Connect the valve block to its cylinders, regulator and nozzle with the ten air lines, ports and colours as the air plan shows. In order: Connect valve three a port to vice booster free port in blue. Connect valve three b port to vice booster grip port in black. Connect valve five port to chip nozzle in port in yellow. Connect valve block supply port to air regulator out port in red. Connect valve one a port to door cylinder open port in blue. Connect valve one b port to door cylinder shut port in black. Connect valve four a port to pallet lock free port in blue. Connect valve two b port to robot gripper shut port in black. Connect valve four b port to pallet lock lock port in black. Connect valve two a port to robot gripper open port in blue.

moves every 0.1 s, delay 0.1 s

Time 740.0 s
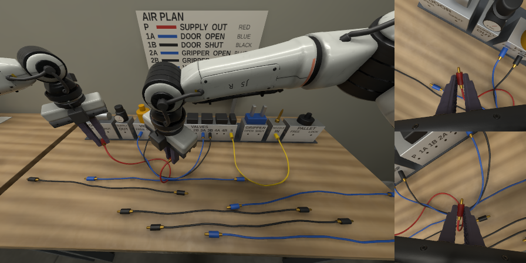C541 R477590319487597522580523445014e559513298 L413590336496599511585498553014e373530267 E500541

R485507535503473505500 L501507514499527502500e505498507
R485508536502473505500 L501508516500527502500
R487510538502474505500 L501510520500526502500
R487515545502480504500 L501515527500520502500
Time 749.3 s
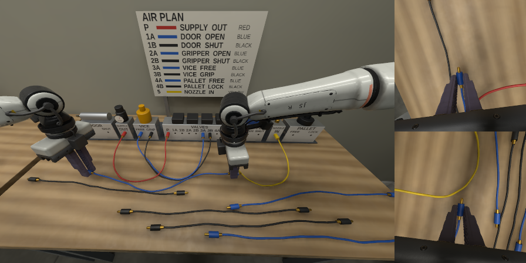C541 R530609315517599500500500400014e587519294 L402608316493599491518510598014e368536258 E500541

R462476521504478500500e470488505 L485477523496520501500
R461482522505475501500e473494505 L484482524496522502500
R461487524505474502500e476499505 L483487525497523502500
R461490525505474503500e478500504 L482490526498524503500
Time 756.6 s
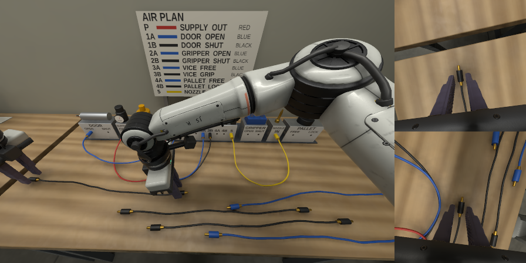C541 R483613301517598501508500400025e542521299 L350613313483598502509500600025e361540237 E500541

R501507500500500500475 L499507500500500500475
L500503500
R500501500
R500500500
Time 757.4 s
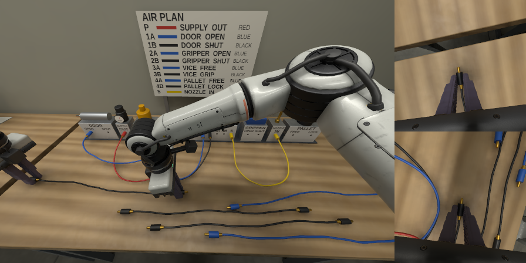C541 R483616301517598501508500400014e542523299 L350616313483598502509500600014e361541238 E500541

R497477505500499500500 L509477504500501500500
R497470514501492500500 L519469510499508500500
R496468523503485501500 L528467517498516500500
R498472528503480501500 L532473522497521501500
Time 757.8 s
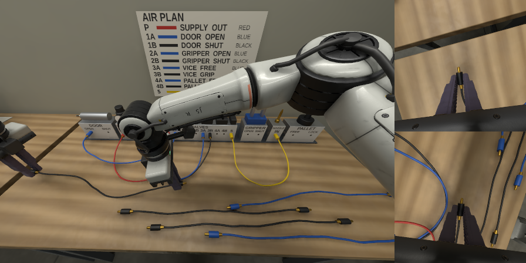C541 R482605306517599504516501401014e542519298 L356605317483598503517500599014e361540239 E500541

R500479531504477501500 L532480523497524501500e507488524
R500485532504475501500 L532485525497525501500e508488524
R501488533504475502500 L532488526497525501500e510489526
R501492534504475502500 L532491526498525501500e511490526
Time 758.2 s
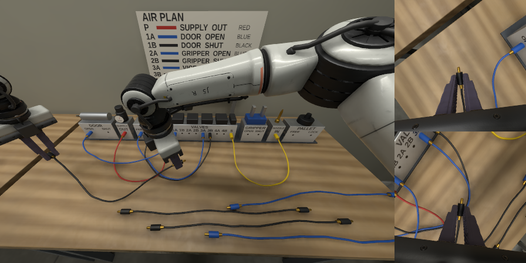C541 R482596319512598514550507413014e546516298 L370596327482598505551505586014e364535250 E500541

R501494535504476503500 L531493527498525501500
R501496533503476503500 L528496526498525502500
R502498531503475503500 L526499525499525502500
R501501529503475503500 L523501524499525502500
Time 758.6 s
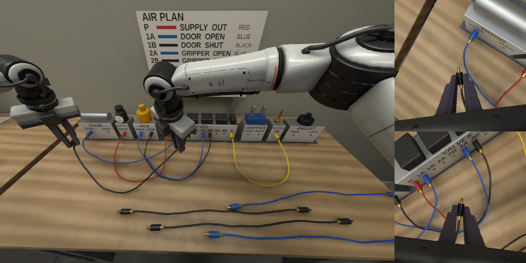C541 R482594332502598521574512434014e552517299 L382594338482598507577509563014e370531262 E500541

R500502527502475504500 L520502522499525502500
R500504524502475504500 L517504520500525503500
R500506522502476504500 L514506519500525503500
R499510521501476504500 L510509518500525503500
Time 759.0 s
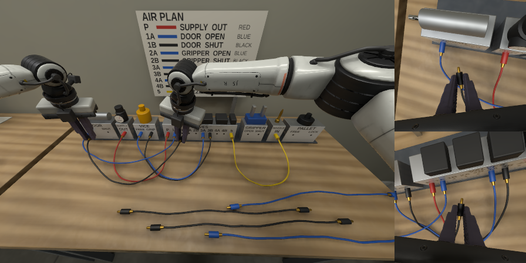C541 R482595344488597522593519467014e560523301 L391595347482598513595514530014e375530269 E500541

R497514520501477504500 L507514518500523502500
R495520518501485502500 L503521517500515501500
R495523515 L499523515
R496515509 L498515508
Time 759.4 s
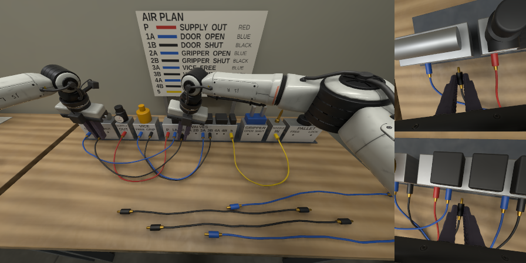C541 R481603354477596517597524498014e561532303 L394602356484597517599517498014e377533274 E500541

L499505502
hold
hold
hold
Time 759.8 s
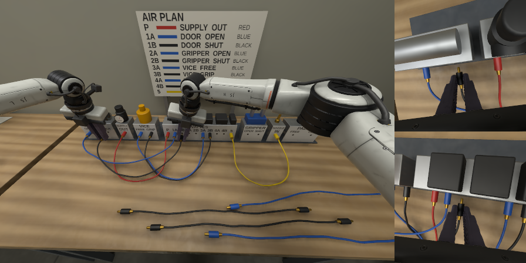C541 R480605355477596518597524498014e559534303 L394605357484597518599517498014e378534275 E500541

R500500502 L501499503500501500500
R500499505 L502499506
R500500507 L502499509
R500500508500499500500 L501500510
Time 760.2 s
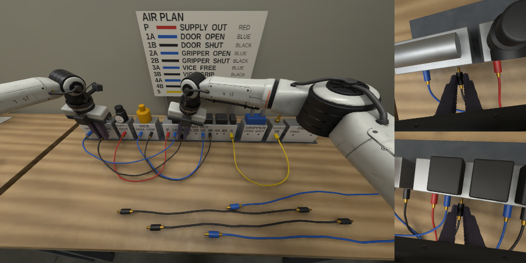C541 R480605357477596518597523498014e558534303 L394605359484597518599517497014e379534276 E500541

R500500510 L501500510
R501500513501500501500 L500500512
R501500515 L500500514
R501500515 L500500515502501501500
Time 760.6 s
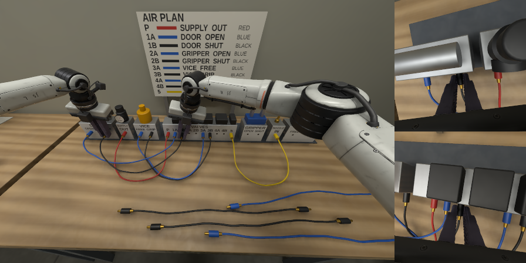C541 R480605360477596517597524499014e556536304 L394605362484597516599517497014e382535280 E500541

hold
L500500509
R500500504 L500500504
R500500499 L500500499e493494492
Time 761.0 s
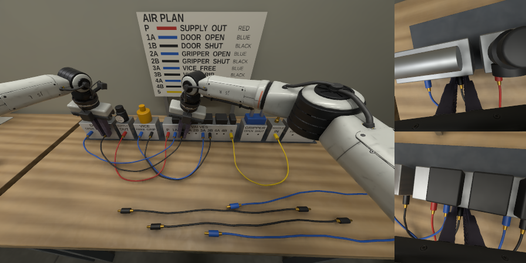C540 R480605361477596517597524499014e554536304 L394605364483597516598517497014e384535282 E500541

R500500498 L500500498e494496493
hold
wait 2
R501499498499500500510 L500499499500500500510
R501499498499500500505 L500499498500500500505
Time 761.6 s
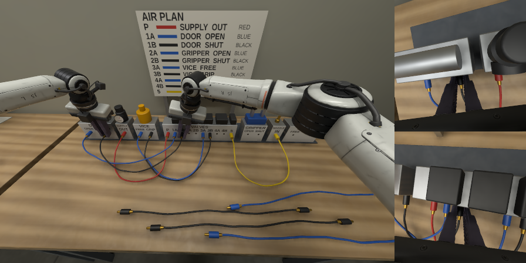C541 R480605360477595519597524499014e557535303 L394605362483597518598518497014e382534279 E500541

hold
L500499499
hold
hold
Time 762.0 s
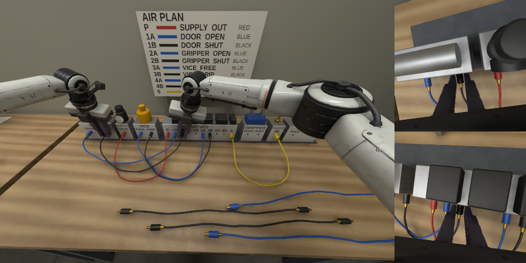C541 R480605360476596518597524498019e557535303 L394605362483597519598518497019e382534279 E500541

R501495499 L501495499
R503486497 L503486497
R513480491500504499500 L510480491499496500500
R528479482500510498500e532476495 L521479481499490499500
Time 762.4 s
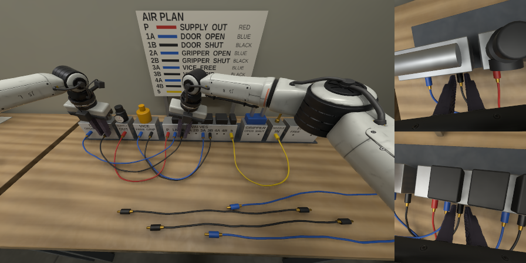C541 R481602359477596518597524498019e558534303 L395602362483597518598518496019e382533278 E500541

R544483476500515498500e544475492 L533481475499484500500
R555487475499520497500e547478488 L540486473498478500500
R560491476498521497500e547481484 L545491473498477499500
R562494477498520497500 L547494474498479499500
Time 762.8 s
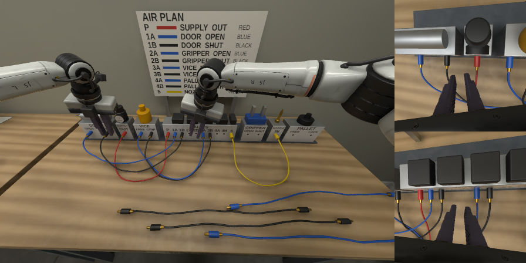C541 R498594350484596523595521477019e575524299 L408594352480597513597517519019e383528279 E500541

R562495477498519497500 L547495475498481499500
R563497478498517497500 L548496476498482499500
R563498479497516497500 L547497476498483499500e520492514
R564499480497516498500 L547498477499483499500e522492514
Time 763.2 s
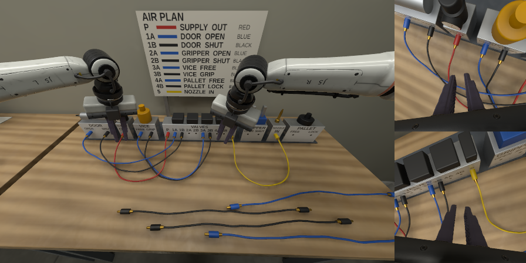C541 R525592340494597525586518451019e596519290 L428592341479598505587517547019e390525284 E500541

R564499480498515498500 L547499477499484499500e523494514
R564500480498514497500 L547500477499485499500
R563501480497514498503 L547500477499485498503
R563501480497515498500e532510461 L547501478499484498500
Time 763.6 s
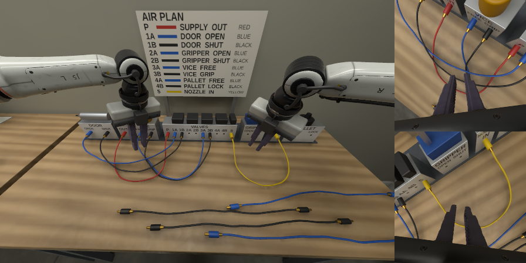C541 R553591331502597523573514433019e615521275 L449591330479598499573517566019e400522291 E500541

R564502480498515498500e528510459 L547501478499485499500
R563502481498514498500 L547502478499485499500
R563503481497514498500 L547502478499485498500
R563503482497514498500 L546503478500485498500
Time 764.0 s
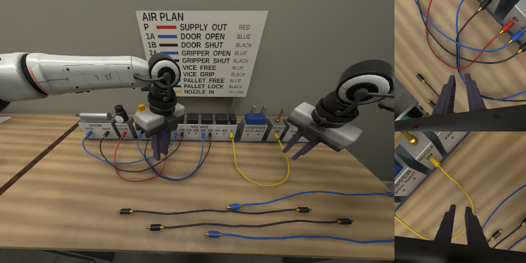C541 R581592323508598519556511418022e628526256 L470591321481598493556517581022e413522296 E500541

R563503482498515498500 L546504478500484498500
R564504481498515498500 L547504479500484498500e534499506
R564506482497516498500 L547505479499484498500e534498504
R564507482497516498500 L546506478500483498500
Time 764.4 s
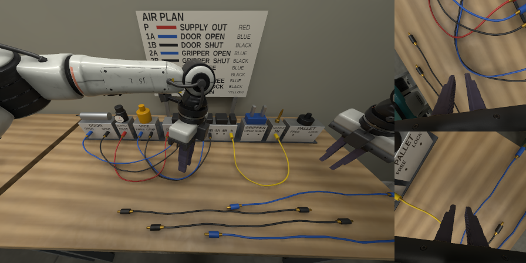C541 R608593315513598514537508408022e635536239 L491593311486598489536516592022e428521300 E500541

R563507482497517498503 L545507479500482498503
R563509482497519499500 L545508479500481498500
R562511483497519499500 L545511479500480498500
R562514483497518499500 L544514479500480498500
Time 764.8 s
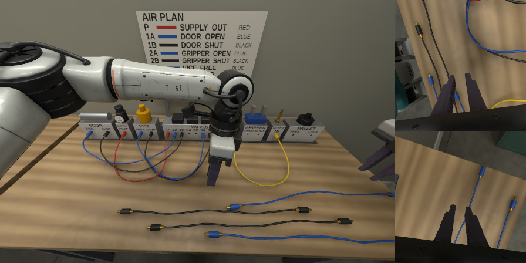C541 R636597307516599505512503401022e636542230 L511596301491599485510516598025e443522300 E500541

R553517486497514499500 L537517481500485498500
R539520490499508499500 L525519486500492499500
R523516495500503498500 L514515492
R510507498 L505507496
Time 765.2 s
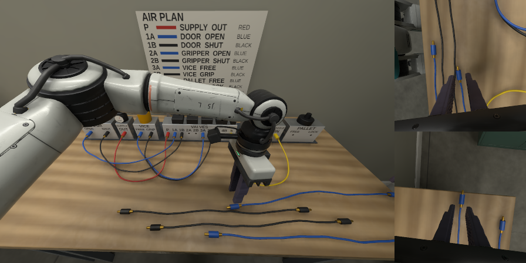C541 R656603301516599498492500400025e636543227 L526602294496599484489516598025e455526299 E500541

R502501500
hold
hold
R499509501500498500500 L500509499
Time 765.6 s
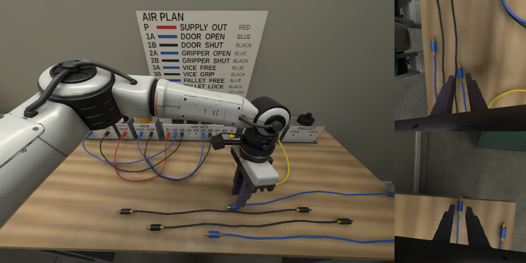C541 R661606300517598498491500400025e636543227 L528605292496599484487516598025e456527299 E500541

R498518501500496500500 L500518498
R500520500 L500520497
R502517500 L499518496
R502512500 L500513497
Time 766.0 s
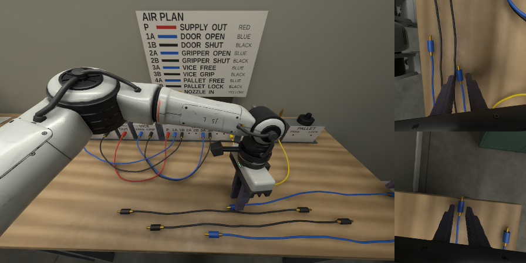C541 R660612300517598499494500400025e636543227 L528611291496599484488516598025e457530300 E500541

R501507500500500500475 L500508499501499500475
R501504500
hold
R500500500
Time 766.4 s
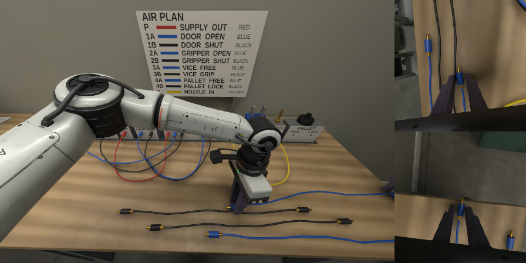C541 R661616300517598499494500400025e636543227 L528615291497599484487515598017e457531300 E500541

hold
hold
R499498501 L500498501
R495488502 L500488504
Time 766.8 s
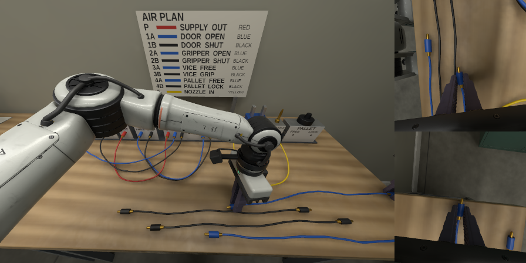C541 R661616300517598499494500400014e636543227 L528615291497599484487515598014e457531300 E500541

R489477506500498500500 L499477510500502500500
R479470513499492500500 L497471520501508500500
R469469520498486500500 L495470530503516500500
R466474524497481500500 L493475533505521500500
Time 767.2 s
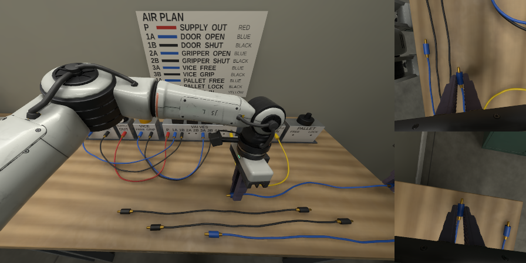C541 R654605304518598500502499400014e636542229 L527605298496599486496514599014e456528300 E500541

R466480526497477500500 L493481533506524500500
R466485527498476500500e496484524 L493486535506525499500e501496500
R465489528498476500500 L493488536506526498500e495494500
R465490529498476499500 L493490536506526497500e491493500
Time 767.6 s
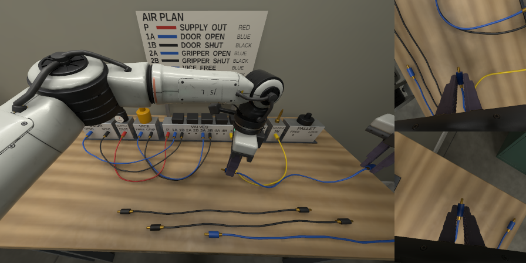C541 R639597316518598502536495407014e635537238 L524597313493600496532506595014e455524299 E500541

R465494529497477499500 L493492536506525497500e490499502
R467495529498477499500 L493495535505525497500e489502503
R468496528499477499500 L494497535505526496500
R471498527499476499500 L495499532505526496500
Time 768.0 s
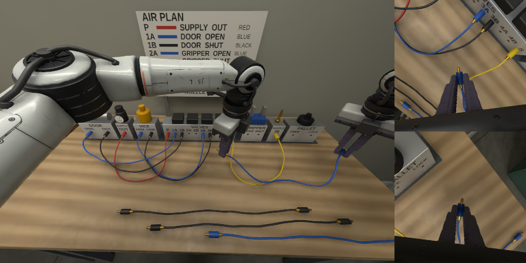C541 R624594328519598505567491426014e631530251 L521594328499600506566496575014e451523300 E500541

R474500526498476499500 L495500530504525496500
R477502523499476498500 L496501528503526495500
R480503522500477498500 L497503525503526494500
R484504520499477498500 L498504522503525494500
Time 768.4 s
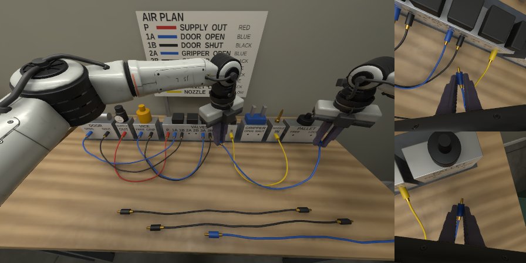C541 R614594338519598509586487451014e626527261 L519594340508599510587489548014e446527301 E500541

R487505519499476498500 L499506520502525494500
R490509517500476498500 L500509518501526494500
R492513517501478498500 L501513517501524494500
R496520517500486498500 L504519515501515497500
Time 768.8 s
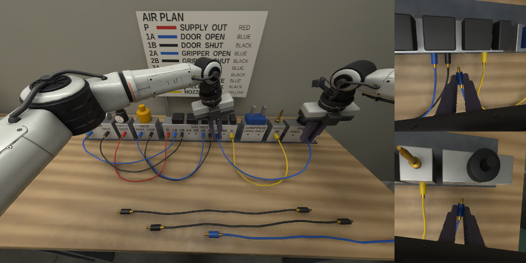C541 R608597346518597514598484485014e623527267 L518596349520598507597479512014e442533302 E500541

R501523516500495499500 L506523512501506499500
R503516509 L504516507
R501505502501500500500 L501505503
L500500500
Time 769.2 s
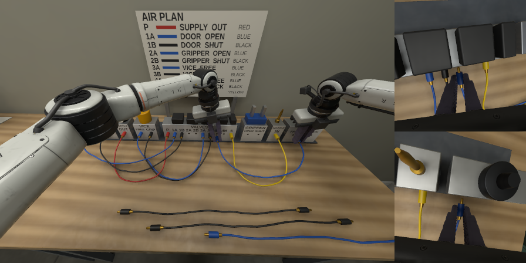C541 R607606353518597516598482498014e620530271 L520605354524597505597476498014e446539302 E500541

hold
hold
R500500502499499500500 L500500503500501500500
R500500505 L501499506
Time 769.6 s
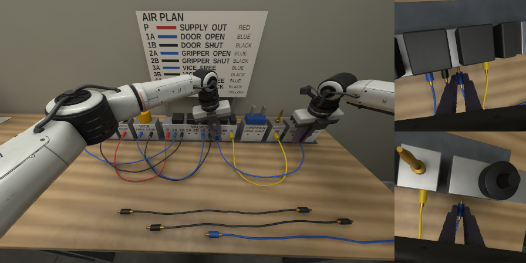C541 R607605353518597517598482498014e620530271 L520605355524597505597476498014e446539303 E500541

R500500508499499500500 L502499508
R500500509e493497508 L501500510
R500500510e492496509 L500500511
R500500513 L500499513
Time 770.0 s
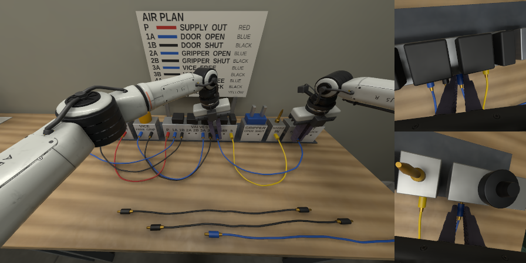C541 R607605355517597515598483500014e618530274 L521604357524597504597476497014e451539302 E500541

R500500514 L501499515
R501500515 L501500515
L501500514
hold
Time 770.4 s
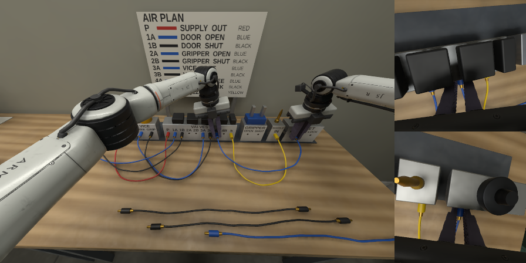C540 R607605359517598513598483500014e615529278 L521604361524597502597476497014e458540301 E500541

R500500504 L500500504
R500500499 L500500499
R500500498 L500499498
hold
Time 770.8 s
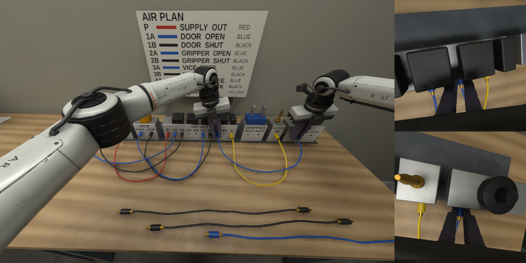C541 R607605357518597516598482499014e616529276 L521604360524597505597476497014e453540301 E500541

hold
R500500499500500500510 L500499499500500500510
R500500499500500500505 L500499499500500500505
hold
L500499498
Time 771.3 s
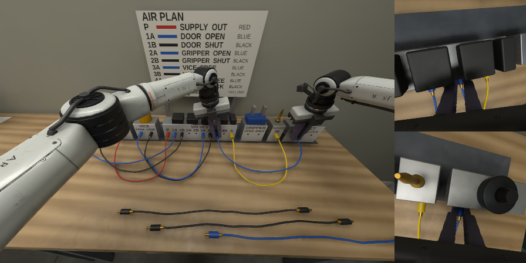C541 R607605357517597516598482500017e617529275 L521604360524597505597476497014e453539301 E500541

hold
hold
R500498500 L499499500
R498490498 L498491500
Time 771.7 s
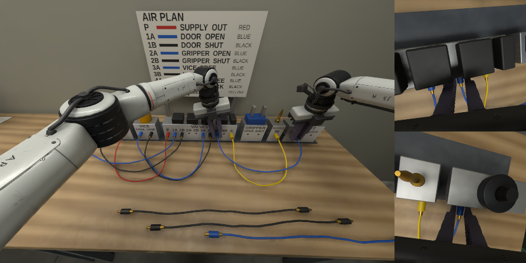C541 R607605357517597516598482500019e617529275 L521604359524597505597476497019e452539302 E500541

R496482495500501500500 L495482498500499500500
R493478486500507501500 L488479488500493501500
R490479476500513502500 L481480478501487502500
R488482470500519502500 L474484470501481503500
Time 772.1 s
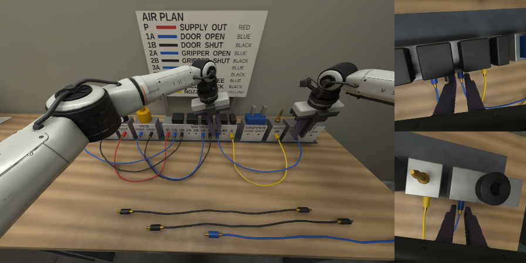C541 R606600355518597516598483498019e618527273 L519599358524597506597476499019e446536302 E500541

R486487467500524502500 L469488466500475504500
R483492464500526503500 L464492462500473505500
R482494460501526503503 L460494458499473505500e463477490
R481495458501526503500 L456496456499473505500
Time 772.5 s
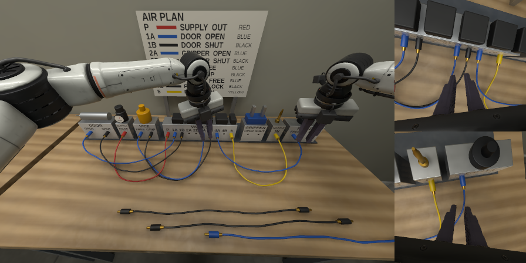C541 R600593342519598511593486467019e622525267 L507592345516598514594480529019e427527301 E500541

R480498457501526503500e508497484 L454498454498472505503
R480501457501526503500e507498485 L453501454497473505500
R480502457501526502504e507503487 L452503454497473505504
R480504458501526502500e506504489 L452505454497473505500
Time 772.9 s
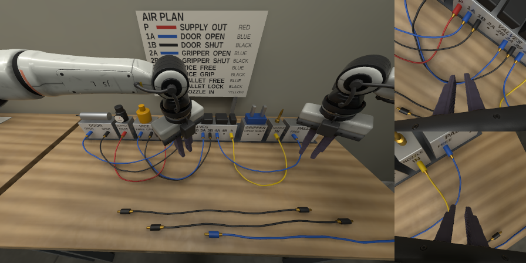C541 R591591321518598507571492430022e626524259 L485591323501598517572487568022e411519295 E500541

R480507458501526502500 L452507455497473504500
R482509460502526502500 L454509457496472504500
R484511464502526501500 L456511460495472504500
R486515468502526501500 L460515464495473504500
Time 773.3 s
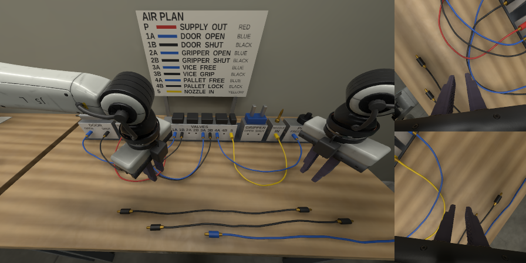C541 R582594303518598504538496408023e629526254 L465594304490599513539492592023e398517287 E500541

R488518471502525501500 L464518468495473504500e478506486
R492521477501518501500 L470521475496480503500e482508488
R496523485500510501500 L478523483498490502500e485511491
R498517492 L488517490
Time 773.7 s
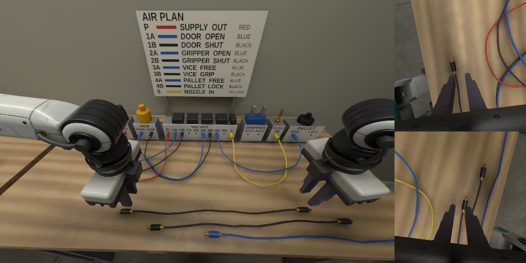C541 R577602291518598501505500400023e630529253 L449601290483599502503499600023e387520281 E500541

L496507496
R500501499500500500500 L499501500500500500500
L500500500
R500500500
